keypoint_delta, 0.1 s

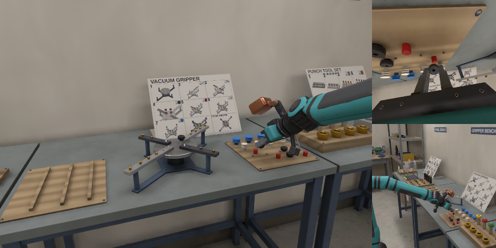R 275 362 874, -37 68 64, -87 0 -50, 23. Camera 412, -1 30 95, 100 2 0

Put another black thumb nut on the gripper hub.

R500498500480500488520500511
